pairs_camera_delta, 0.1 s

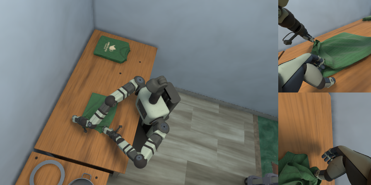R -517 227 1663, -1 -5 100, -100 -7 -2, 38, tips 13 14 105, 18 65 105, 3 65 105, -11 64 103. L -260 308 1671, -1 -3 100, 96 28 2, 38, tips 13 -14 104, 18 -65 105, 3 -64 105, -10 -64 102. Base. Camera 1693, 16 -46 -87

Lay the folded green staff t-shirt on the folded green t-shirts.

R: position x=-4 y=+4 z=-12 rotation rx=-4.7 ry=-1.3 rz=-0.2 grip=-1 thumb thumb_x=+0 thumb_y=+0 thumb_z=+0 index index_x=+0 index_y=-1 index_z=+0 middle middle_x=+0 middle_y=+0 middle_z=+0 ring ring_x=+0 ring_y=+0 ring_z=+0 | L: position x=+3 y=+6 z=-12 rotation rx=-4.7 ry=-1.3 rz=-0.2 grip=-1 thumb thumb_x=+0 thumb_y=-1 thumb_z=+0 index index_x=+0 index_y=+0 index_z=+0 middle middle_x=+0 middle_y=+0 middle_z=+0 ring ring_x=+0 ring_y=+0 ring_z=+0 | base forward=+0 left=+0 turn_left=+0.0
